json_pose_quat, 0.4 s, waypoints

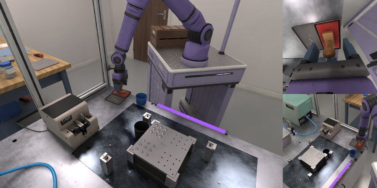R 337 -605 61, 0 0 -100, -79 61 0, 70. Camera 1199 -633 573, -81 15 -56, 18 98 1
{"arm": {"position": [0.337, -0.605, 0.061], "rotation": [0.000, 0.439, -0.898, 0.002], "gripper": 0.070}}

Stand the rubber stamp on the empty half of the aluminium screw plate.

{"arm": {"gripper": 0.062}}
